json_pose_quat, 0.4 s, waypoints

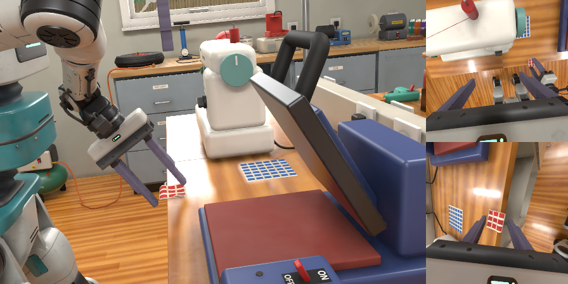R 395 -143 10, 53 0 -85, -85 0 -53, 63. L 432 88 287, 0 0 -100, 0 -100 0, 128. Camera 433 -945 348, 8 95 -29, 99 -11 -9
{"right": {"position": [0.395, -0.143, 0.010], "rotation": [0.196, -0.680, 0.679, -0.196], "gripper": 0.063}, "left": {"position": [0.432, 0.088, 0.287], "rotation": [0.000, 1.000, 0.000, 0.000], "gripper": 0.128}}

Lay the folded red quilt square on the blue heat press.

{"right": {"position": [0.404, -0.142, 0.023], "rotation": [0.231, -0.669, 0.668, -0.232], "gripper": 0.042}}
